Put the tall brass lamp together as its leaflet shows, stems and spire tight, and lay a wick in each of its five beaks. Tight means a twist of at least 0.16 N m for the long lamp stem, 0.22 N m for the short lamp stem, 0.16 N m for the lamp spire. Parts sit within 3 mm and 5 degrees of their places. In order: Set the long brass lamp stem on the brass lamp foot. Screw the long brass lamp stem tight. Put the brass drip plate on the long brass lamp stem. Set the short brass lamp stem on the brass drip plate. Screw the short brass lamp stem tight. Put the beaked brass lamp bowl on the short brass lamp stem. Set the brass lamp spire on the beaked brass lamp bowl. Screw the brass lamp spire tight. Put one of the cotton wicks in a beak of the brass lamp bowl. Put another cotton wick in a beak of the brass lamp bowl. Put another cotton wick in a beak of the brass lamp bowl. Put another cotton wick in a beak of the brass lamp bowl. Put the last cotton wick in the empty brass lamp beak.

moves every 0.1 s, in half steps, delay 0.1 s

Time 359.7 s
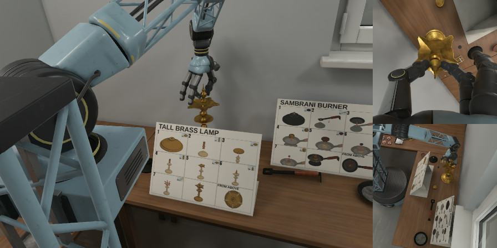C530 R506626534499600499420499440023t500476676i530594676m500522677r470596676e515497435

R500508500
hold
hold
R499498499
R499500499
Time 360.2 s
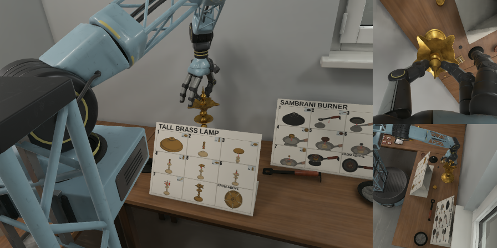C530 R506628534499600500420499440023t500476676i530594676m500522677r470596676e515498436

R499502499
R496504499
R496504499
R499502499t500516494m500479492r500499501
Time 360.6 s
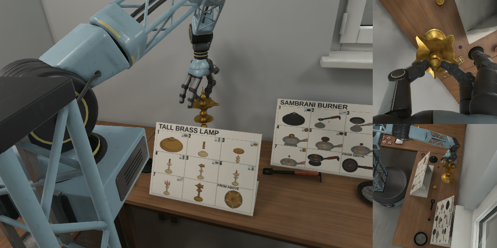C530 R506629534499600500420499440023t500476676i530594676m500522677r470596676e515498436

hold
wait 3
R500500500
R499500501
R499500501
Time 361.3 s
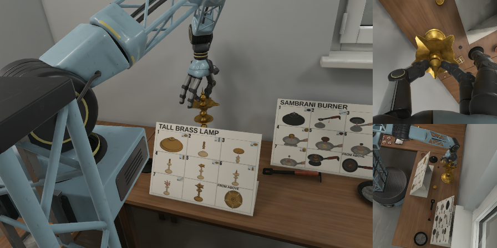C530 R506629534499600500420499440023t500476676i530594676m500523678r470595677e515499436

R497500500
hold
R501500499
R501500499
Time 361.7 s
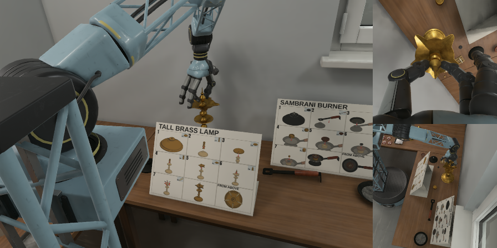C530 R505630534499600500420499440023t500476676i530594676m500523678r470595677e514499437

R501502499
hold
R500500500
R499500499
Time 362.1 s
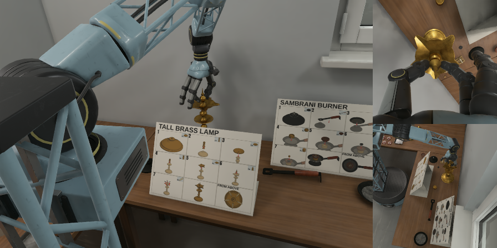C530 R506630534499600500420499440023t500476676i530594676m500523678r470595677e515499437

hold
R500502500
R500496497
hold
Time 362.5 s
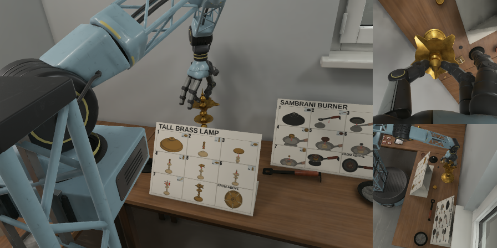C530 R506630534499600500420499440023t500476676i530594676m500523678r470595677e515499437

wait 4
Rt500515494m500481493
Rt500513495m500484494
Rt500512496m500486496
Rt500511496m500487496
Rt500510496m500488496
hold
R500498497t500509497m500489497
R501498499500510500500
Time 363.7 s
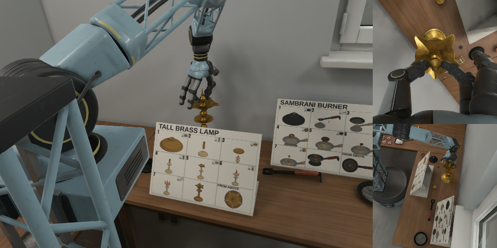C530 R506630534499600500420499440024t500476676i530594676m500523678r470595677e515499437

R501500499500524500500
R500500500499542499500
R500498500499558499500
R500500500500574500500
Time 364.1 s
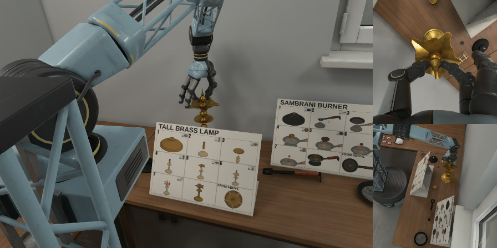C530 R506630534499600500409499459024t500476676i530594676m500523678r470595677e513498438

R501498499500586500500
R501498499499590499500
R499500499499590499500e470482513
R499500499499592499500
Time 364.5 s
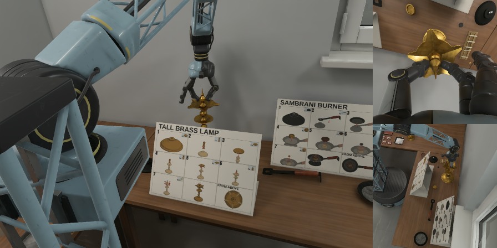C530 R506630534499600500402499520024t500476676i530594676m500523678r470595677e507494440

R499500499499592499500
R499500499499590499500
R497500497500590500500
R497500497500590500500
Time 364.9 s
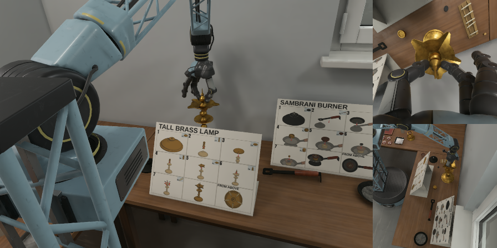C530 R506630534500600500436500577024t500476676i530594676m500523678r470595677e500490443

R496500499499592499500
R497500500499592499500e463488517
R497498500499590499500
R497498500499590499500
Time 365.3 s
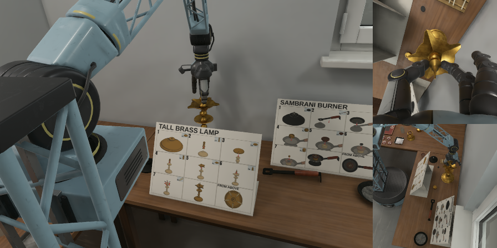C530 R507630533500600499499501600024t500476676i530594676m500523678r470595677e492487446

R496500501499590499500
R496500501500590500500
R496500501500590500500
R496500501499590499500
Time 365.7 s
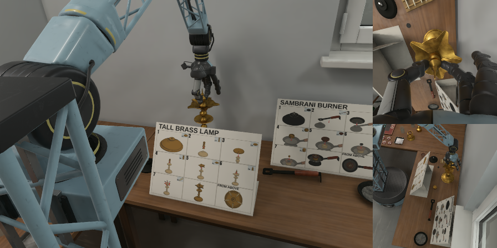C530 R507630533499600499561501579024t500476676i530594676m500523678r470595677e484485450

R497500503499592499500
R497500503499592499500e463500514
R497500503500590500500
R497500503500590500500
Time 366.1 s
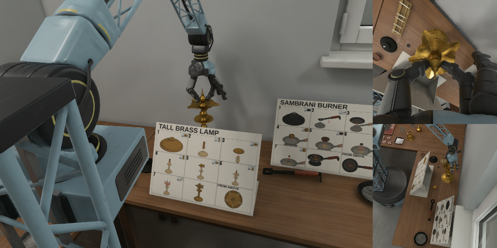C530 R506630533499600498597501523024t500476676i530594676m500523678r470595677e476484453

R497498503499590499500
R499498504499590499500
R499498504500590497500
R499498504500590497500
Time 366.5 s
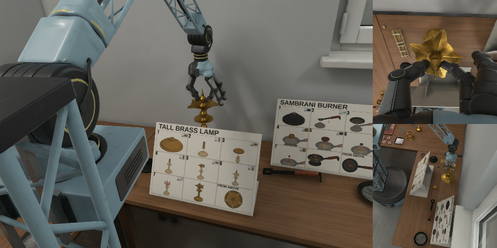C530 R506630533499600498591500458024t500476676i530594676m500523678r470595677e467485456

R500500503500590500500
R500500503500580500500
R501498501500566500500
R501498501499548499500
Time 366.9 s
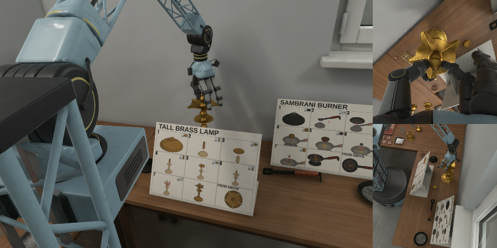C530 R505630533499600499549500413024t500476676i530594676m500524679r470595677e459486459

R501500501499534499500
R501500501501516499500
hold
R500498500500500500500t500507497m500489496
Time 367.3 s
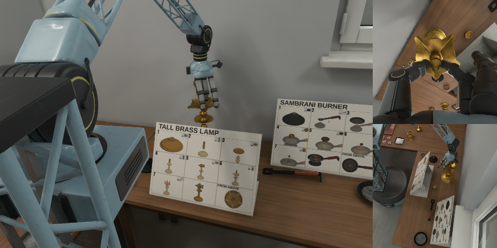C530 R505630533499600499530500404024t500477676i530594676m500524679r470595677e455487461

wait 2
R501500499t500505498m500491497
Rt500502499m500497499
Rt500499500m500501500
hold
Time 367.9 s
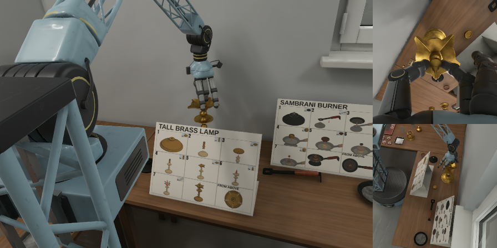C530 R505630533499600499530499404027t500475675i530594676m500526679r470595677e455487461

Rt500499500m500501500
Rt500499500m500501500
R500500500t500497500m500503500
Rt500493500i500510495m500505500r500510495
R500500500i500517491m500504500r500517491
Ri500517490r500522486
R500500500500498500500i500516489m500500499r500518487
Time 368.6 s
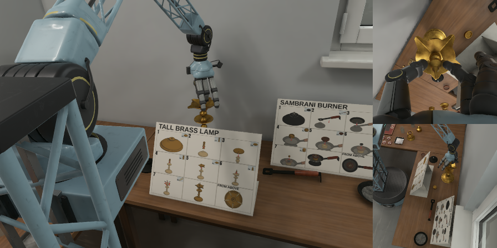C530 R505630533499600499530499404037t500470676i530603672m500530679r470604672e455487461

R503500500500492500500i500513491
R504498499500484500500i500509493r500507494
R503498500500476500500i500506495
R500500500500468500500r500503498
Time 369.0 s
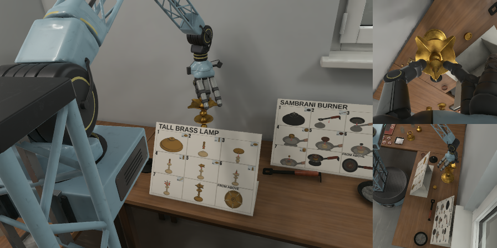C530 R506630533499600499535499406039t500468676i530623659m500530678r470622659e456487460

R500500500501450501500i500503497
R500500500501432501500i500505496
R501498499501416501500e544490484
R499500499500404500500i500504497
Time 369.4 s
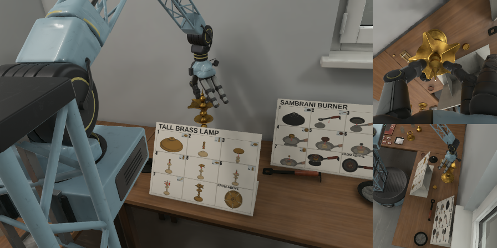C530 R506630534499600499566500425039t500468676i530621660m500530678r470625657e460486459

R500500500500400500500
R500500500501398501500
R501498499501398501500
R500498497501398501500
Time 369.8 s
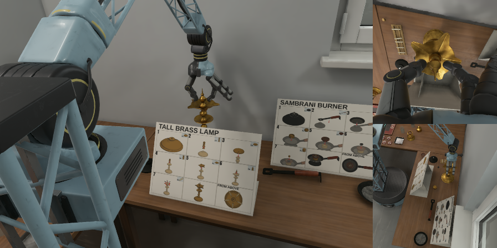C530 R506631534500600499599500488039t500468676i530624657m500530678r470625657e469484455

R499498499499398501500
R497500500499400501500e551504480
R500500500501400501500
R501500499501398501500
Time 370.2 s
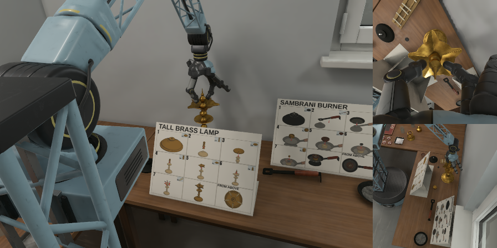C530 R506630534500600499580501560039t500468676i530624658m500530678r470625657e479484452

R501500499501398501500
R500500500499400501500
R501500499499400501500
R501500499501402501500
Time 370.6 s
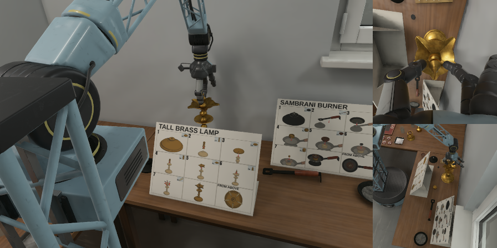C530 R506630534500600499518501598039t500468676i530624658m500530678r470625657e489486448

R500502500501402501500
R500500500500402500500
R501500501500404500500
R500500500501404501500
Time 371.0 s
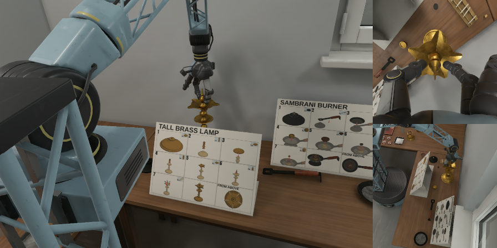C530 R506630534500600500447500585039t500468676i530624658m500530678r470625657e497488444

R500500500500404503500e545522480
R501500499500404500500
R501502499500406500500
R499500499500408500500
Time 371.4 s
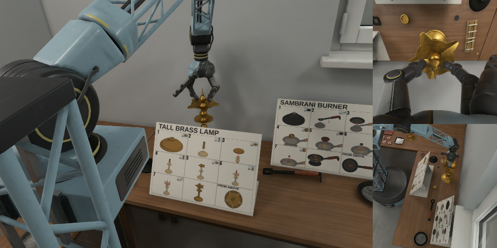C530 R506630533500600500404500529039t500468676i530624658m500530678r470625657e505492441

R499498501501408501500
R500500500501410501500e535526484
R500502500500416500500
R500500500500428500500
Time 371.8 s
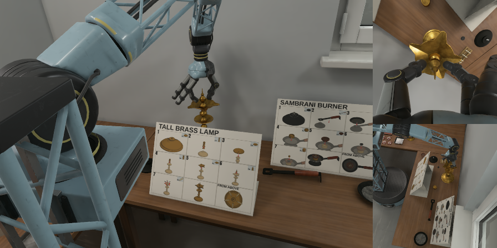C530 R506630533499600500408499462039t500468676i530624658m500530678r470625657e512497437

R499500499500448500500
R500500500500466500500
R500500500500484500500
hold
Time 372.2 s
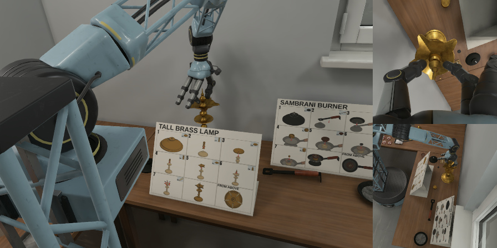C530 R506630533499600500431499428039t500468676i530624658m500530678r470625657e516500436

hold
hold
Rt500504500m500497500
Rm500496500
Rt500504500m500496500
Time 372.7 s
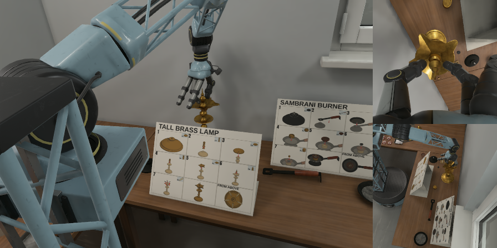C530 R506630533499600500432499427038t500468676i530624658m500530678r470625657e516500436

Rt500504500m500496500
Rt500504500m500496500
Rt500504500m500496500
Rt500501500m500500501
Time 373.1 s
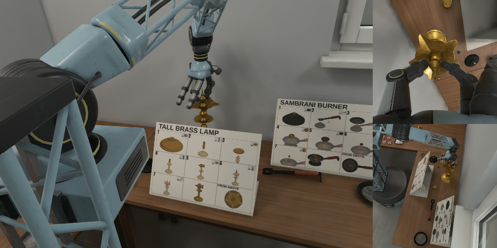C530 R506630533499600500432499427028t500474676i530624658m500524678r470625657e516500436

Rt500502499i500500499m500496499r500499501
Rt500504498i500497502m500492497r500496504
Rt500507498i500493506m500488496r500493506
Ri500493506r500491508
Rt500507498i500494504r500491507
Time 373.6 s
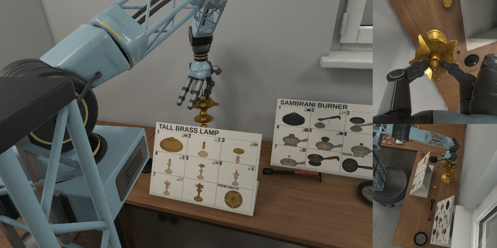C530 R506630533499600499432499427025t500475675i530617664m500523678r470620661e516500436

Ri500494504r500493505
Ri500495503r500494504
Ri500493504r500495503
R500500500500508500500i500493504r500495503
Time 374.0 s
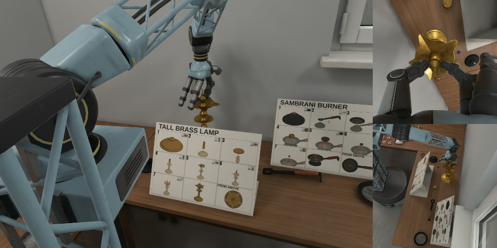C530 R506630533499600500432499427025t500475675i530610669m500523678r470610669e516500436

R500500500500520500500i500493504r500495503
R499498501500540500500i500494503r500495503
R499498501500558500500e487490507
R499500501500574500500i500496502r500497502
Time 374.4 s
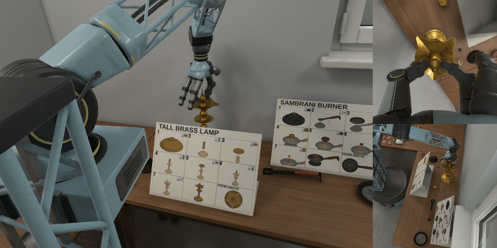C530 R506630533499600500422499438025t500475675i530601674m500523678r470604672e514499437

R499500501500586500500i500496502
R499498501500590500500
R499498501500592500500i500497501r500500499
R500498500499592499500
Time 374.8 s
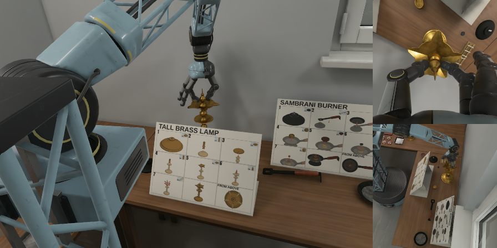C530 R506630533499600500400499493025t500475675i530597676m500523678r470602674e509495439

R500498500499594499500r500499500
R499500501499596499500r500495502e469484514
R500498500500596500500
R500498500500596500500
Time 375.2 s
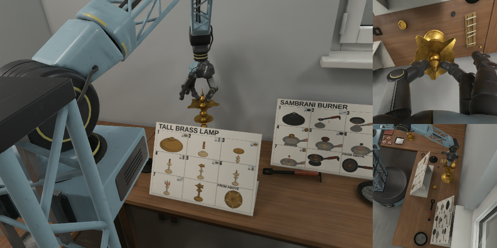C530 R506631534500600500419500559025t500475675i530595676m500522678r470600674e502491442

R500498500499596499500r500497501
R500498500499596499500
R500498500499598499500
R500498500500600500500
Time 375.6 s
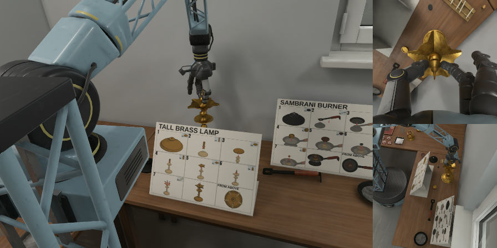C530 R506630534500600499478501597025t500475675i530595676m500523678r470595676e494487446

R500498500500600500500
R499498499499600499500
R499498499499600499500
R500498500499600499500e459494516
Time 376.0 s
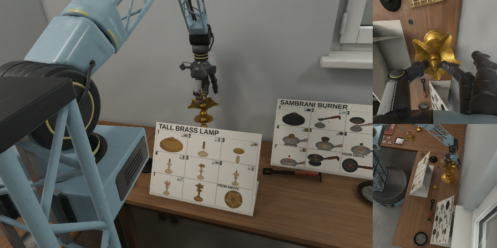C530 R506630534499600499549501587025t500475675i530595676m500523678r470594676e485485449

R500498500499600499500
R499500499499600499500
R499500499499600499500
R500500500499602499500
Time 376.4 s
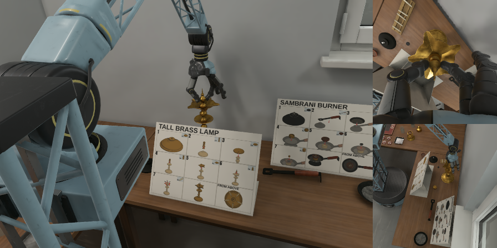C530 R506631533499600499595501530025t500475675i530595676m500523678r470594676e476484453

R500500500499602499500
R500498500500600497500
R499500499500600497500e462504513
R499500499500598500500
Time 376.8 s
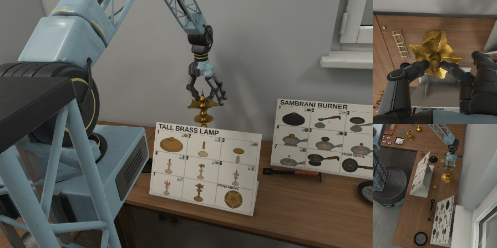C530 R506630533499600499590500457025t500475675i530595676m500523678r470594676e466485457

R501498499500588500500
R500498500499574499500
R499500499499554499500
R499500501500536500500
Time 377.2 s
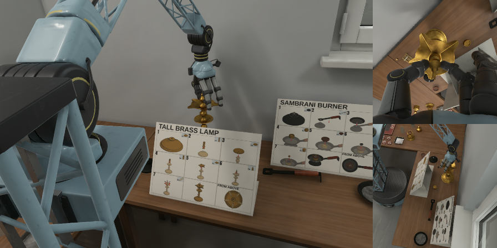C530 R506630533499600499546500411025t500475675i530595676m500523678r470594676e459486459

R500498500500518500500
hold
hold
hold
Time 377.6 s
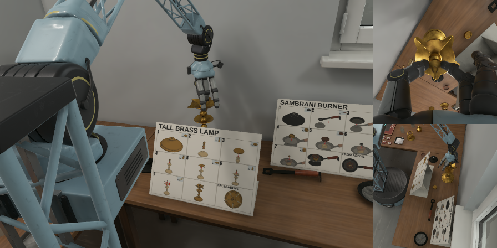C530 R506631533499600499530499405025t500475675i530595676m500523678r470594676e457487460

Rt500503499m500494498
Rt500501500m500499500
Rt500499500m500501500
Rt500499500
Rt500499500m500501500
Rt500498500
Rt500495500i500502499m500505500r500502499
R500500500i500515492r500515492
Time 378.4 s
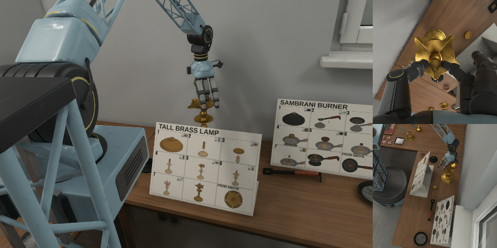C530 R506630533499600499530499405030t500473676i530595676m500526678r470594676e457487460

Ri500520489r500520489
Rt500498500i500520488r500517490
R500500500500496500500i500515489r500513491
R500500500500490500500i500509492r500511492
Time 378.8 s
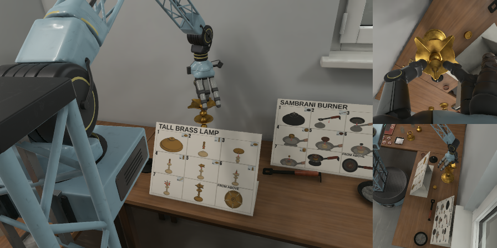C530 R506630533499600499530499405038t500469676i530617664m500530678r470614665e457487460

R500500500500480500500i500505496r500508493
R501500499500472500500i500503497
R501500499500460500500r500501499
R501500499501442501500i500505496r500505496
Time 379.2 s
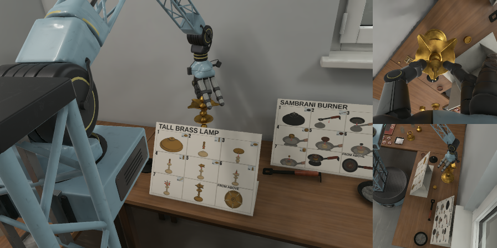C530 R506631533499600499546499411038t500468676i530620662m500530678r470620661e458487460

R500500500501424501500i500505496r500505496
R500498497500408500500
R499500499500400500500i500503497
R500500500501398501500i500502498r500501499
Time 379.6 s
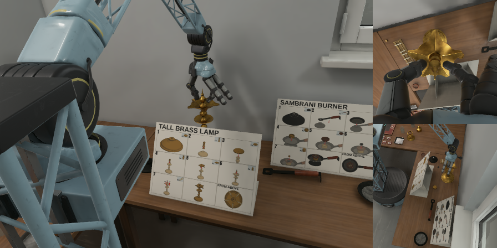C530 R506630533500600499588500452039t500468676i530623658m500530678r470624658e464485457

R500500500501400501500
R501498499501400501500
R499498499500398503500
R500498500499398501500
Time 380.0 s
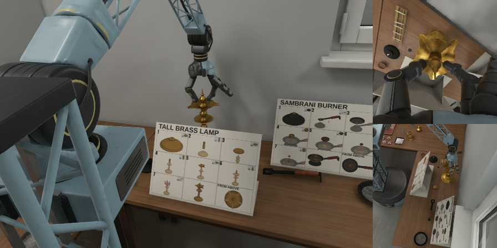C530 R506630533500600499597500525039t500468676i530624657m500530678r470623658e473484454

R500500500500398500500
R500500500501400501500e551504480
R500500500501400501500
R503500500501398501500
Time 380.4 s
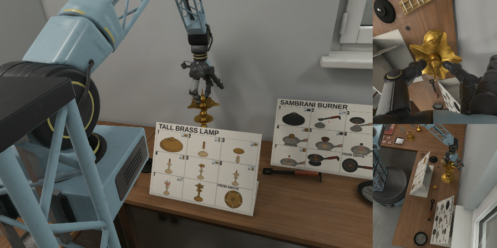C530 R506630533500600499553501585039t500468676i530625657m500530678r470623658e483484450

R500502500499398501500
R499500499499400501500
R500500500501402501500
R503500500501404501500
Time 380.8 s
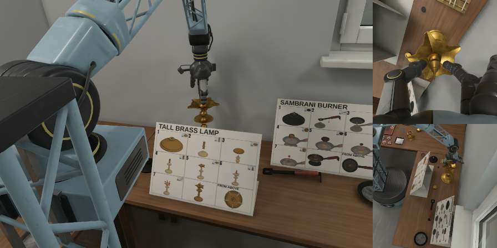C530 R506630534500600499480501598039t500468676i530625657m500530678r470623658e492487447

R500500500500404500500e545518480
R497500500500404500500
R500500500501404501500
R500500500500404503500
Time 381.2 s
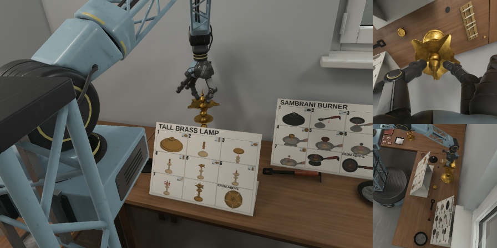C530 R506630534500600500421500561039t500468676i530625657m500530678r470623658e501490443

R500502500500406500500
R500502500500406500500
R500498500501408501500
R500498500501408501500
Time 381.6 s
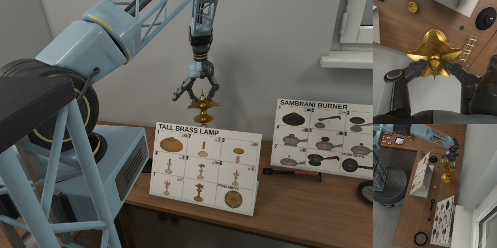C530 R506630534500600500400500495039t500468676i530625657m500530678r470623658e508494440

R500500500500412500500
R500500500500420500500e530524487
R497502500500438500500
R501502499501456501500
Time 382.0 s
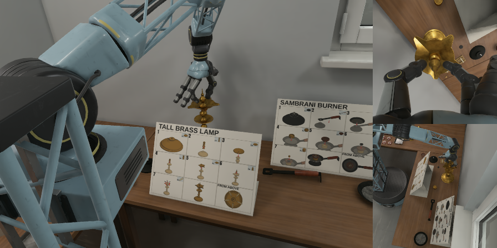C530 R506630533499600500422499438039t500468676i530625657m500530678r470623658e514499437

R499500499501476501500
R499500499500492500500
R500500500
hold
